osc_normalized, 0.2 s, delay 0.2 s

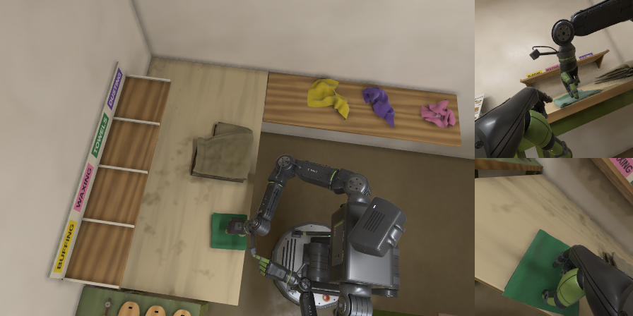R 498 -24 818, -1 0 -100, 100 -3 -1, 32, tips 15 14 124, 15 79 125, 7 43 74, -10 40 66, -21 39 59. L 365 68 801, 70 -40 -59, -65 -1 -76, 69, tips 15 12 123, 15 -101 125, 6 -44 74, -10 -40 66, -21 -39 60. Base. Camera 464 227 2457, 5 -36 -93, -99 -14 1

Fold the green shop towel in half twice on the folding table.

[-0.036, 0.016, -0.001, 0.000, 0.003, -0.024, 0.34, 0.000, 0.000, 0.000, 0.000, 0.000, 0.000, 0.000, 0.000, 0.000, 0.000, 0.000, 0.000, 0.000, 0.000, 0.000, 0.000, 0.000, 0.000, 0.000, 0.000, 0.000, -0.45, 0.000, 0.000, 0.000, 0.000, 0.000, 0.000, 0.000, 0.000, 0.000, 0.000, 0.000, 0.000, 0.000, 0.000, 0.000, 0.000, 0.000, 0.000]
